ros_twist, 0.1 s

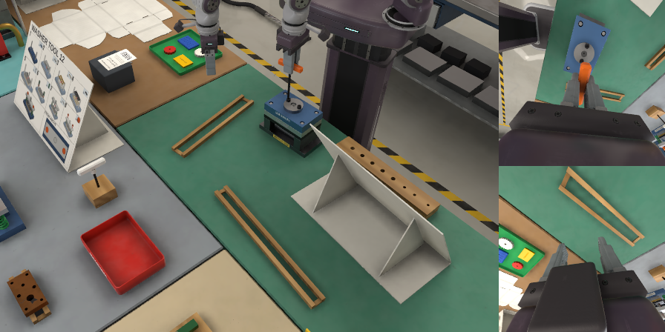R 393 -283 1030, 0 1 -100, 76 65 0, 60. L 351 -16 1109, 0 0 -100, 100 -2 0, 15. Base. Camera 1384 559 1974, -55 -39 -74, -57 82 0

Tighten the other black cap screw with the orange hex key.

right_twist: {linear: {x: 0.000, y: 0.000, z: 0.000}, angular: {x: 0.00, y: 0.00, z: 0.00}}
right_gripper: {position: 0.060}
left_twist: {linear: {x: -0.001, y: -0.003, z: 0.000}, angular: {x: 0.01, y: 0.00, z: 2.01}}
left_gripper: {position: 0.000}
cmd_vel: {linear: {x: 0.000, y: 0.000}, angular: {z: 0.00}}
